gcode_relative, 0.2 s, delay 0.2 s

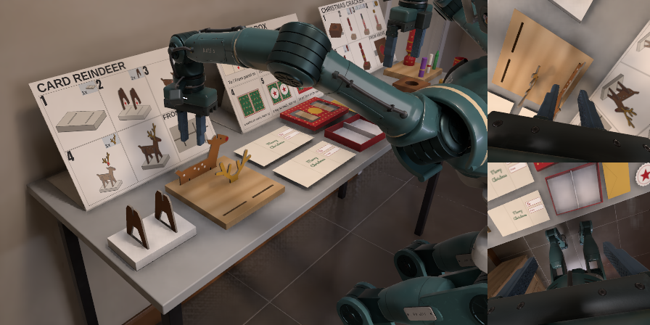R 287 -26 278, 0 0 -100, 0 -100 0, 110. L 492 464 136, -1 0 -100, 92 40 0, 32. Base. Camera -266 964 615, 65 -56 -52, -65 -76 1

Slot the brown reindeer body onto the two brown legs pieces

T2 G91 G1 X3.3 Y-5.2 Z-20.3 A0.0 B0.0 C-6.7 S32.4
